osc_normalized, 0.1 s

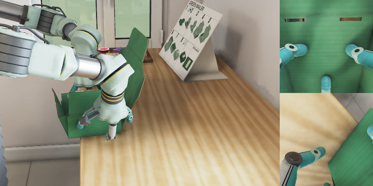R 553 -177 810, -7 44 -90, -11 89 44, 101, tips 0 -10 147, 72 39 147, -72 42 146. L 504 32 798, 0 -1 -100, 82 57 -1, 74, tips 0 45 147, 39 -22 147, -38 -23 147. Base. Camera 495 -1341 1355, 12 93 -34, 99 -13 0

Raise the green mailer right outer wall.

[0.007, 0.016, 0.000, -0.002, 0.027, 0.052, -0.43, 0.000, 0.000, 0.000, 0.000, 0.000, 0.000, 0.000, 0.000, 0.000, 0.000, 0.000, 0.000, 0.000, 0.000, 0.000, -0.04, 0.000, 0.000, 0.000, 0.006, -0.008, -0.005, 0.000, 0.000, 0.000, 0.000, 0.000, 0.000]
